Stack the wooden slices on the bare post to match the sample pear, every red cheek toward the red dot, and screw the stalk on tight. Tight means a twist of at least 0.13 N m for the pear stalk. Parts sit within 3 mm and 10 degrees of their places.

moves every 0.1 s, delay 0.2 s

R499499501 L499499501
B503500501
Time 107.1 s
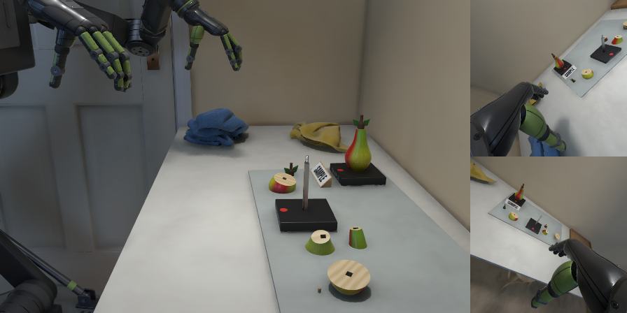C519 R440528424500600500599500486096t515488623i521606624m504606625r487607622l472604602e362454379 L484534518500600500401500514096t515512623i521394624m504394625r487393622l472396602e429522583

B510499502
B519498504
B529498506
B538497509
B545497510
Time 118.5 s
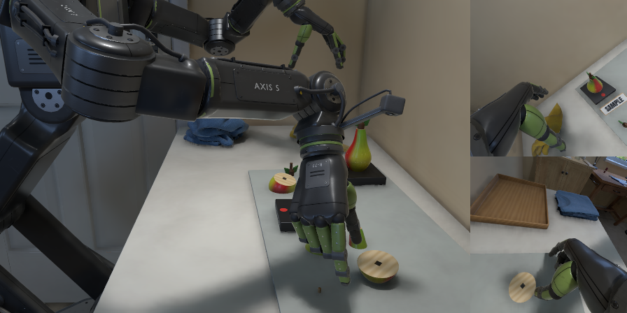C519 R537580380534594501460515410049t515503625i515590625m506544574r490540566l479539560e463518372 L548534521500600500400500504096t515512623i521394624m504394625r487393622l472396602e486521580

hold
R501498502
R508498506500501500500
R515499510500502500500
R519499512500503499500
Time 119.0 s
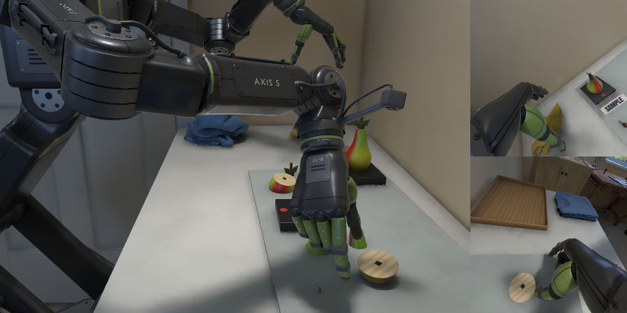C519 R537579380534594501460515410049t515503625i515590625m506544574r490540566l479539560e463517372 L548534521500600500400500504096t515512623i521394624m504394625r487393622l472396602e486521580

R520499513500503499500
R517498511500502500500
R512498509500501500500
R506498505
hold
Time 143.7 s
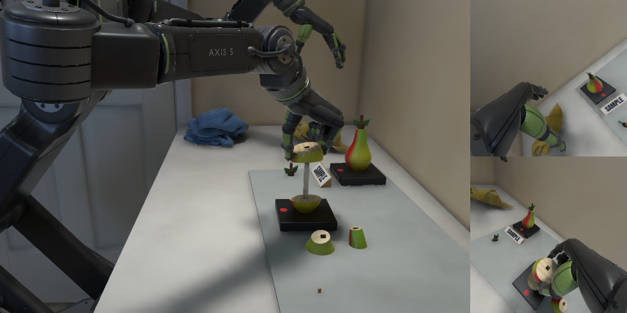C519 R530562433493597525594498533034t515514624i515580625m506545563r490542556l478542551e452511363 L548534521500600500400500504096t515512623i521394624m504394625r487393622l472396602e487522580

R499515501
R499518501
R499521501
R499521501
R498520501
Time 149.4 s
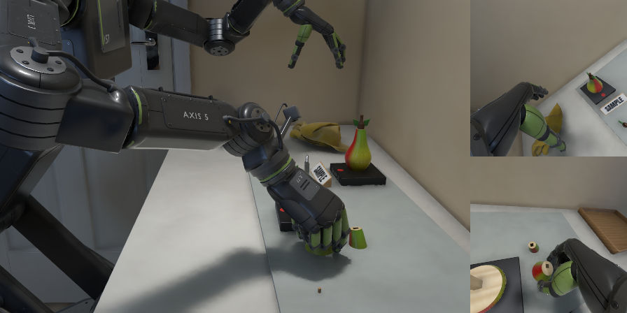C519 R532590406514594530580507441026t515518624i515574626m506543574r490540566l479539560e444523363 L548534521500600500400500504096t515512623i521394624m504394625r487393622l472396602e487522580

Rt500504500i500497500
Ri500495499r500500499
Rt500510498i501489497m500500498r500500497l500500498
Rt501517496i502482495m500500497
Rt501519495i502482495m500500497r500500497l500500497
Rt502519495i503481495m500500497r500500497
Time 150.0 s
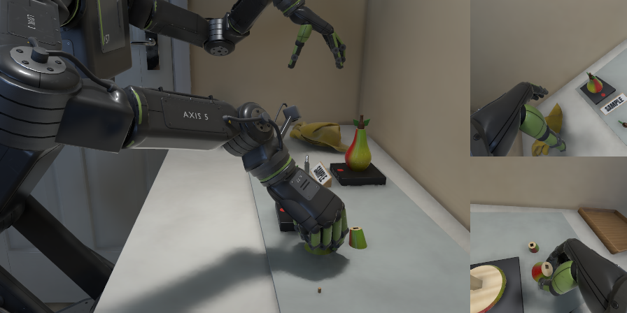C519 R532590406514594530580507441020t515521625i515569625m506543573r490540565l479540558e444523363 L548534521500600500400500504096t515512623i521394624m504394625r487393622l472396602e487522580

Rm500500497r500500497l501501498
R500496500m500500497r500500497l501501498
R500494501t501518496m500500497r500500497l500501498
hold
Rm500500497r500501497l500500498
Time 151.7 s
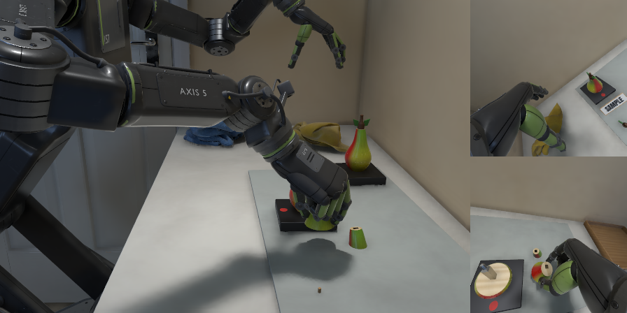C519 R532578408508595530591505460019t515522624i516569625m507545562r490543556l478542551e443517361 L548534521500600500400500504096t515512623i521394624m504394625r487393622l472396602e487522580

R499477510498470497500
R500478510498470497500
R500478511498470497500
R499479512499470497500
R498480513499470496500e514497505
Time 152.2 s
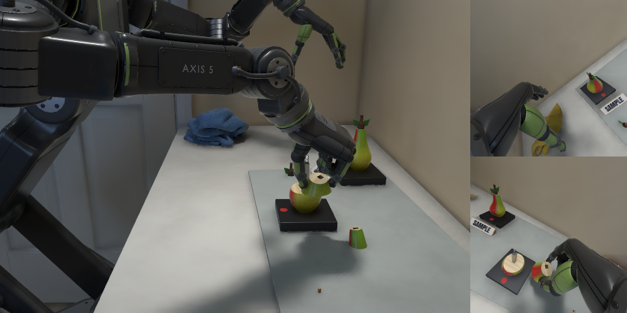C519 R532566413496596527599500514019t515523624i516569625m507545562r490543556l478542551e443511359 L548534521500600500400500504096t515512623i521394624m504394625r487393622l472396602e487522580

R498481517500469496500
R498484520500470497500
R498490524500470497500
R498494527500471496500
R498499526501478497500
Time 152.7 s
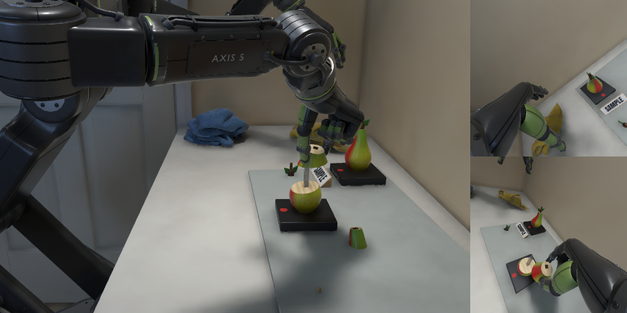C519 R531557420489597522576495565019t515523624i516569625m507545562r490543556l478542551e451511362 L548534521500600500400500504096t515512623i521394624m504394625r487393622l472396602e486521580

R497502521501485499500
R497502512
R498500505500498499500
hold
R499499500500500500500
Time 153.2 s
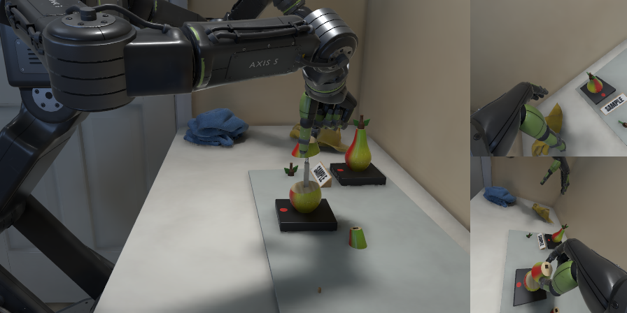C519 R530556432485597518548491587019t515523624i516569625m507545562r490543556l478542551e460514369 L548534521500600500400500504096t515512623i521394624m504394625r487393622l472396602e486521580

hold
hold
hold
R500500501500501499500
R500501501501501499500
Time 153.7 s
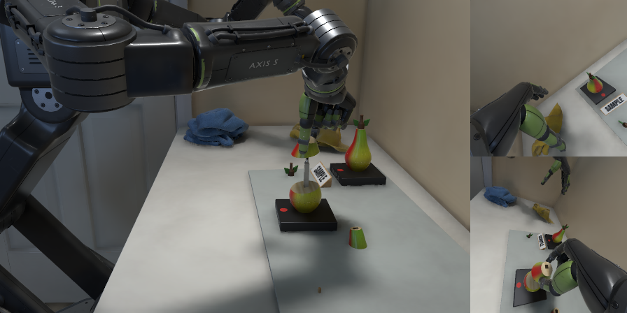C519 R530556432486597518548491587019t515523624i516569625m507545562r490543556l478542551e460515369 L548534521500600500400500504096t515512623i521394624m504394625r487393622l472396602e486521580

R499503500
R499504500
R499504501500500499500t503519496
R499503501
R499503500
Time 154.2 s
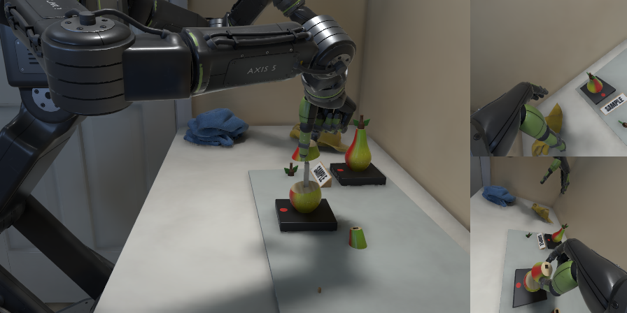C519 R530558432486597519549490587019t515523624i516569625m507545562r490543556l478542551e460515369 L548534521500600500400500504096t515512623i521394624m504394625r487393622l472396602e486521580

R499503500
hold
R499500501
R499499501
hold
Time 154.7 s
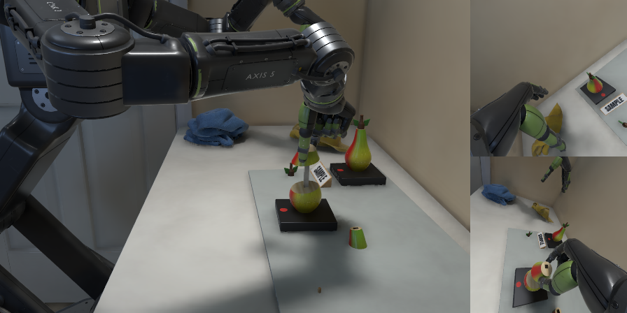C519 R530560432487597519549489587019t516523625i516569625m507545562r490543556l478542551e459516369 L548534521500600500400500504096t515512623i521394624m504394625r487393622l472396602e486521580

Rt500518495
R499501501
R499504501
R499506500
R499507500
R499511501
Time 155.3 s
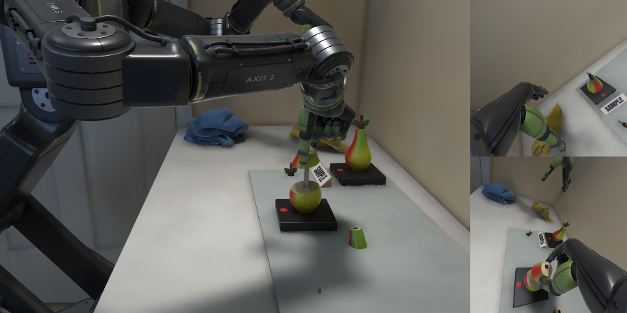C519 R530562432487597519549489587019t515523624i516569625m507545562r490543556l478542551e459517369 L548534521500600500400500504096t515512623i521394624m504394625r487393622l472396602e486521580

R499515501
R499517500
R499517501
R499514501
R499509500
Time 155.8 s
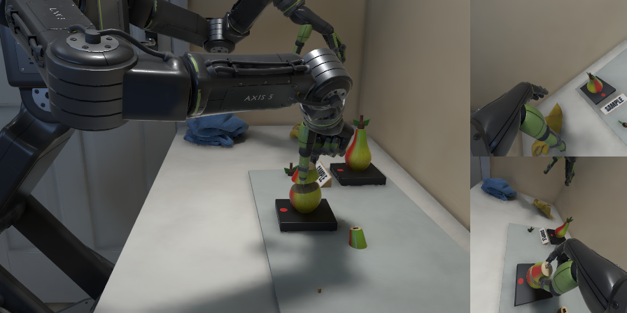C519 R531569432487597519548489587019t515523624i516569625m507545562r490543556l478542551e459520370 L548534521500600500400500504096t515512623i521394624m504394625r487393622l472396602e486521580

R499504500
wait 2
Rt501509498i501490498
Rt500499500i500499500
Rt500498500i500502500
Rt500496500i500504500
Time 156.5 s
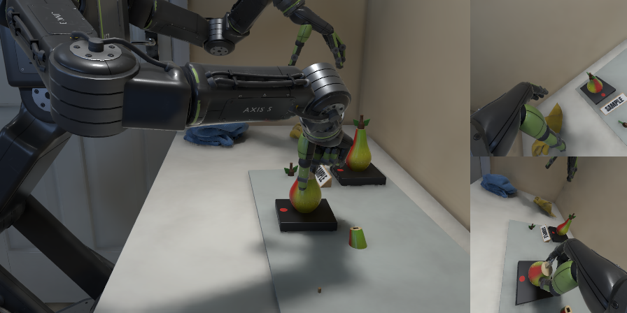C519 R531573432487597519549489587020t515522624i516570626m507545562r490543556l478542551e459522371 L548534521500600500400500504096t515512623i521394624m504394625r487393622l472396602e486521580

Rt500490500i500510500m500499503r500499502l500499501
Rt500489500i500512500m500499507r500496504l501498505
Rt500493500i500508500m500498507r500499505l500499503
Rm500500506r500499503l501498503
Rm500500505r500501504l501498503
hold
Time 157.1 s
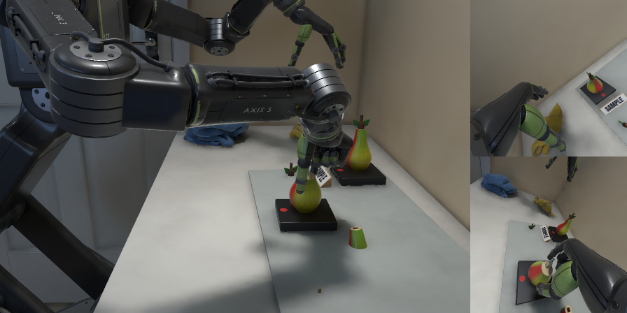C519 R531573432487597519549489587037t515511624i516582626m507543569r490541560l478540555e459522371 L548534521500600500400500504096t515512623i521394624m504394625r487393622l472396602e486521580

R501494498499502500500i499500500r500501503l500500502
R505487493498504499500r500500502
R511488486496510497500t500501500m500501501l500500501
R517498479493519495500r500499501l500500501
R519508477490525495500r500499501l500500501
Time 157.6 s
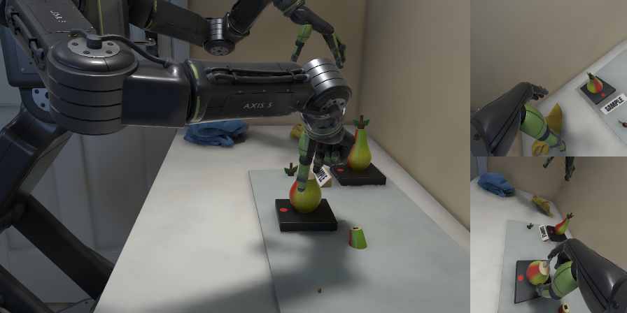C519 R531572431488598518550490586038t515510624i515583626m507543573r490542564l479539558e459520370 L548534521500600500400500504096t515512623i521394624m504394625r487393622l472396602e486521580

R518511478489526495500
R518512479488526496500
R518514480488526497500
R516514483490521498500
R512513487493514498500
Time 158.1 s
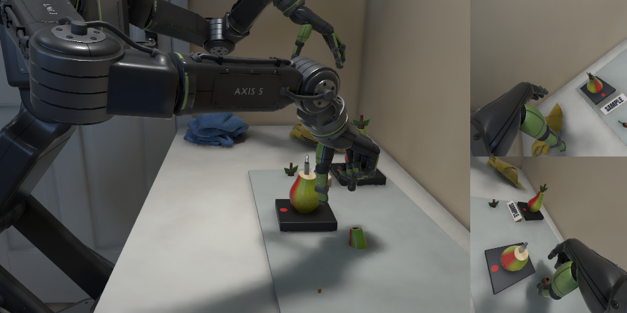C519 R541574419500600505579497562038t515511624i515583626m507544574r490540566l479539559e456517367 L548534521500600500400500504096t515512623i521394624m504394625r487393622l472396602e486521580

R507510492496508499500
hold
R500500500
R499499501
hold
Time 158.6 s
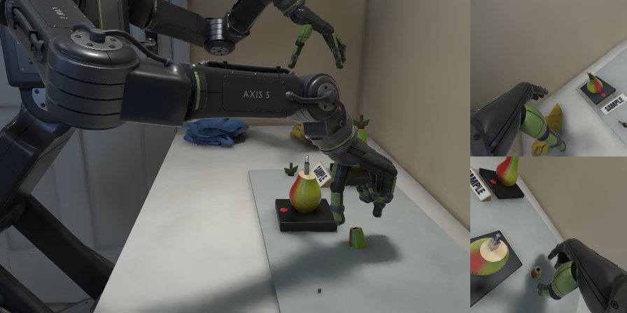C519 R548581411502600492593501537038t515511624i515583626m507544574r490540566l479539559e459519370 L548534521500600500400500504096t515512623i521394624m504394625r487393622l472396602e486521580

hold
R499509501t500505500i500496500
R499518501
R499520501i500495500
R500515501t500501500i500498500
R499509500t500506499i501493499m500500499
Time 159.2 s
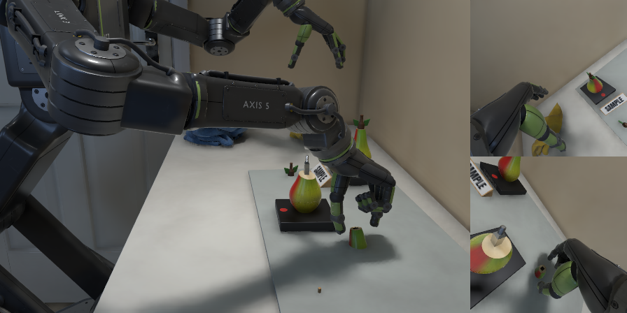C519 R548586411502600492593501537032t515515624i515579626m507544574r490540566l479539559e459521371 L548534521500600500400500504096t515512623i521394624m504394625r487393622l472396602e486521580

Rt500502500i500498500m499500500
Rt501506500i501493499m500500499
R499499501t500499500i500502500m500500501
hold
hold
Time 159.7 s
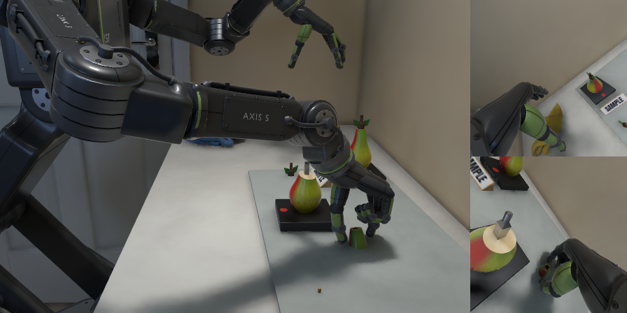C519 R548590411502600492593501537023t515520624i515572625m506544574r490540566l479539559e459523371 L548534521500600500400500504096t515512623i521394624m504394625r487393622l472396602e486521580

hold
hold
Rt500505500i500495500
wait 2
Rt500503500i500496500
Ri500496500
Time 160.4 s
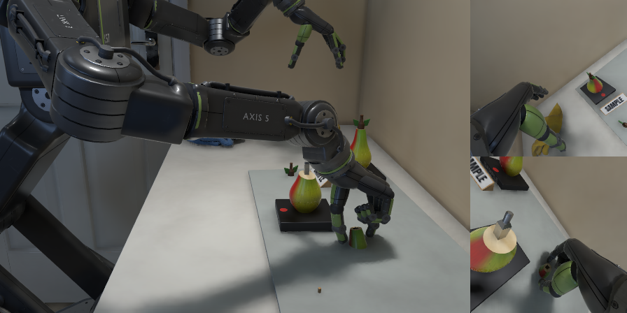C519 R548590411502600492593501537024t515520624i515573625m506544575r490540566l479539559e459523372 L548534521500600500400500504096t515512623i521394624m504394625r487393622l472396602e486521580

Rt500503500i500496500
Rt500503500i500496500
Rt500503500i500496500
Rt500503500i500496500
Rt500503500i500495500
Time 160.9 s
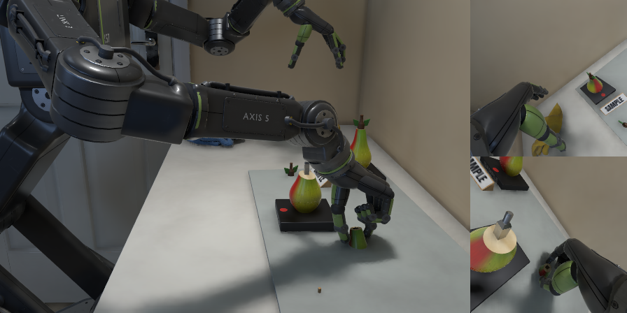C519 R548590411502600492593501537016t515525624i515568625m506544575r490540566l479539559e459523372 L548534521500600500400500504096t515512623i521394624m504394625r487393622l472396602e486521580

Rt500503500i499500500
Ri500496499m500500499
Rt501509498i502490497m500500497r500500498l500501498
Rt501515495i503483494r500500497l501500497
Rt501516495m500500497r500500497l501501497
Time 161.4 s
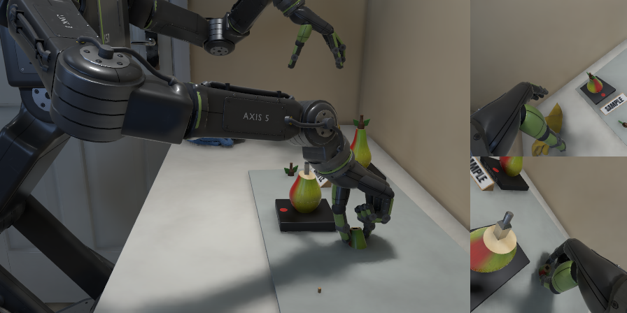C519 R548590411502600492593501537012t515527624i515564626m506544574r490540566l478539559e459523372 L548534521500600500400500504096t515512623i521394624m504394625r487393622l472396602e486521580

Rt501517495i502483494m500500497r500500497l501501498
R499493501i502484495m500500497r500500497l501501498
R498484502m500500497r500500497l500500498e501491497
R495474505501500501500m500500497r500500497l500500498
R492465509503500502500
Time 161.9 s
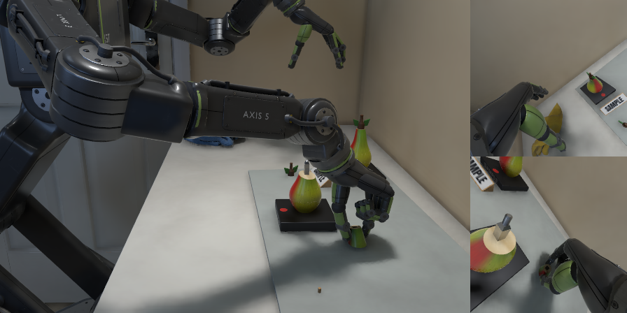C519 R548589411502600492593501537010t515528624i515562625m507544570r490540561l479540555e459523371 L548534521500600500400500504096t515512623i521394624m504394625r487393622l472396602e486521580

R487461515506499503500m500500497r500501498l500501498
R484460519507499504500
R482460521508499504500m500500497r500501498
R481460521508499504500
R480465521507499504500m500501498r499501499l500501499
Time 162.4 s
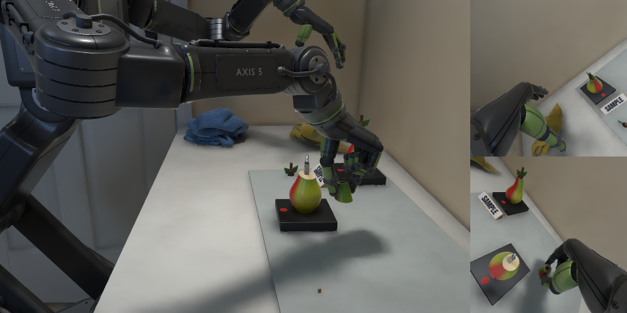C519 R543572417498600499593502538010t515528624i515562625m507544565r490541558l479541552e458516368 L548534521500600500400500504096t515512623i521394624m504394625r487393622l472396602e486521580

R480474522506499504500
R483484521504499503500
R486493517
R490499511501500501500
R494501506
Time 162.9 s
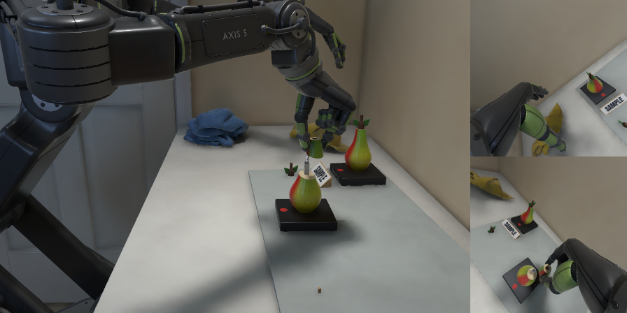C519 R532556430491599511592504540010t515528624i515562625m507545563r490542556l478542551e456512365 L548534521500600500400500504096t515512623i521394624m504394625r487393622l472396602e486521580

hold
hold
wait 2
R499499502501499499500
R499500503502499497500
R499502502501500497500
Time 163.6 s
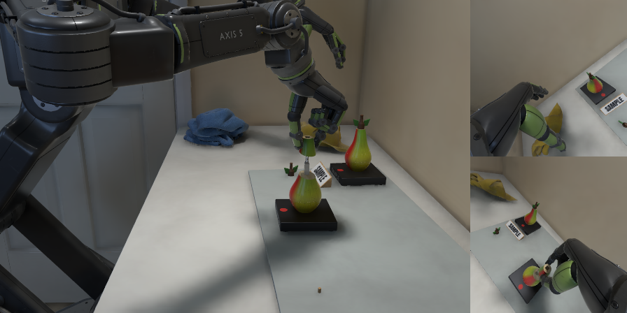C519 R530556432491599511592504540010t515528624i515562625m507545563r490542556l478542551e456512365 L548534521500600500400500504096t515512623i521394624m504394625r487393622l472396602e486521580

R499504501
R499505501
R499504501e501499500
R500504501
R500504500
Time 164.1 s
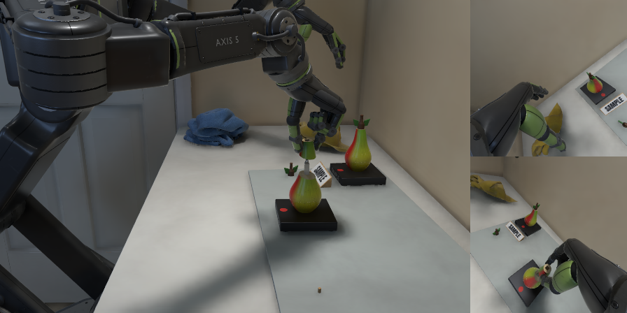C519 R530558433494599513592501540010t515528624i515562625m507545563r490542556l478542551e455513365 L548534521500600500400500504096t515512623i521394624m504394625r487393622l472396602e486521580

R499504500
R498504500
R499504501
R499504501
R499504501
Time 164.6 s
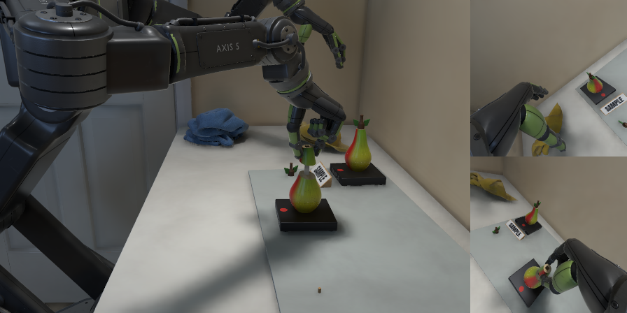C519 R530561432494599513592501540010t515528624i515562625m507545563r490542556l478542551e454513365 L548534521500600500400500504096t515512623i521394624m504394625r487393622l472396602e486521580

R499504501
R499504501
R499504501
R499504501
R499504501
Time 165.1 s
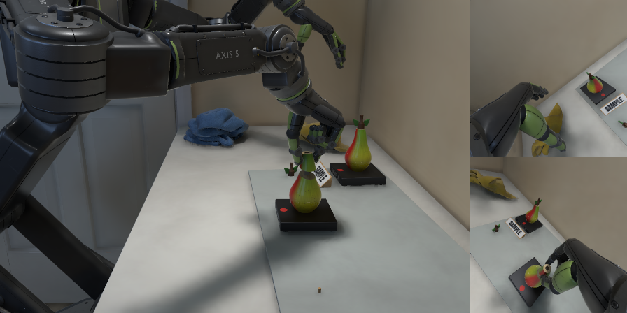C519 R530564432494599513592501540010t515528624i515562625m507545563r490542556l478542551e454514365 L548534521500600500400500504096t515512623i521394624m504394625r487393622l472396602e486521580

R499505501
R499505501
R499503501
R499501501
R499499501
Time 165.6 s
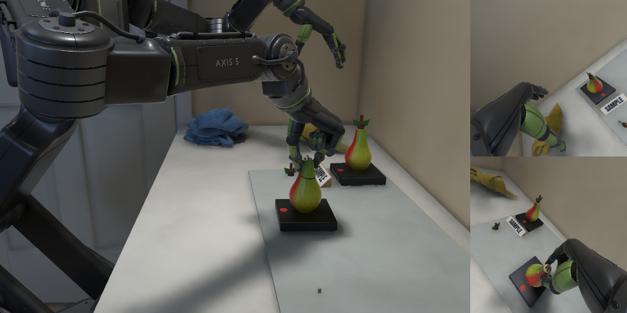C519 R530567432494599513592501540010t515528624i515562625m507545563r490542556l478542551e454516365 L548534521500600500400500504096t515512623i521394624m504394625r487393622l472396602e486521580

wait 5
Rt502514497i502487496r500501499
Rt501505499i501495499r500501500
Rt500499500i500501500r500499500
Rt500497500i500503500r500499500
Rt500495500i500504500
R499499501t501488500i500513500m500500503r500498502l500499501
Rt501492500i500511500m500498507r500499506l501498505
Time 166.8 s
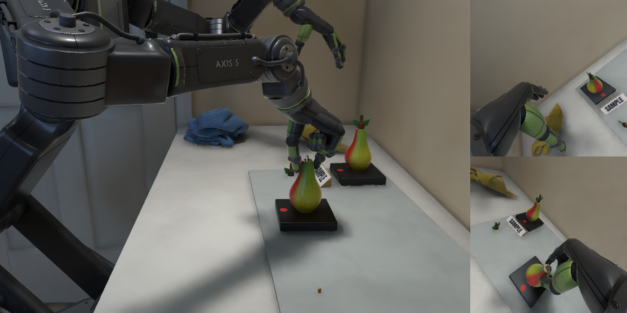C519 R530567432494599513592501540014t514526624i515565625m507545563r490542556l478542551e454516365 L548534521500600500400500504096t515512623i521394624m504394625r487393622l472396602e486521580

Rt500496500m500500506r500499505l500499504
Rm499500506l501498504
Rm499499505r500500502l501498503
R499498502m500499504r500500502l501499503
R499491509500497500500r500500502l500500502
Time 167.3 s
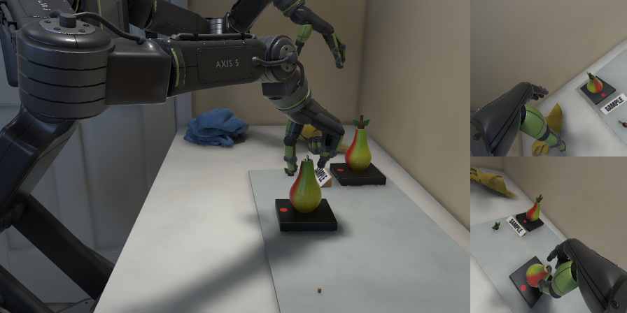C519 R530567433494599513592501540028t515517624i515576626m506544571r490540562l479539556e454516365 L548534521500600500400500504096t515512623i521394624m504394625r487393622l472396602e486521580

R500484518500492499500r500500502
R500491531499482499500r500500502l500500501
R500504540498472499500r500500502
R500510542497468498500
R500510539498468497500
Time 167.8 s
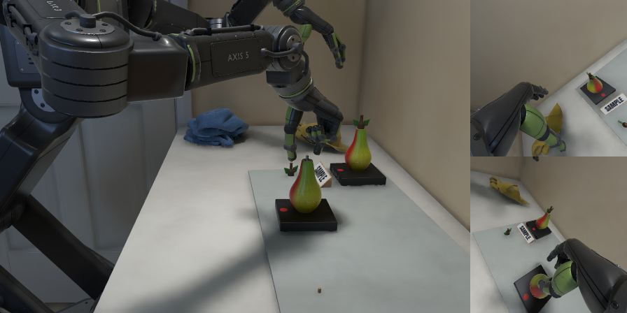C519 R530564442492599510582501557028t515517624i515576626m506544574r490540565l479539559e459516368 L548534521500600500400500504096t515512623i521394624m504394625r487393622l472396602e486521580

R499509536499468497500
R499509535499467497500
R499509535499467497500
R499509534499467497500
R499510534500467496500
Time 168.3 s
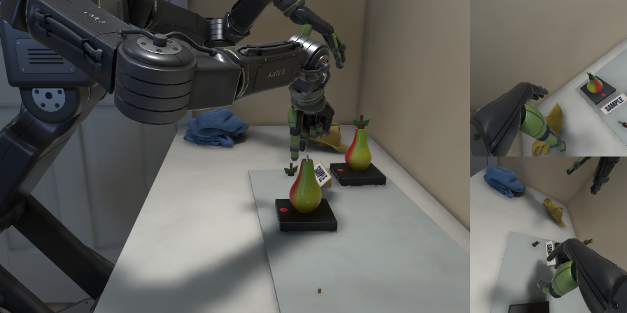C519 R530570463493600502533500594028t515518624i515576626m506544574r490540566l479539559e473522383 L548534521500600500400500504096t515512623i521394624m504394625r487393622l472396602e486521580

R500511536500468496500
R500513537500469497500e522502548
R499514536501471497500e519501550
R499515529501478497500e512503542
R498514521500486498500
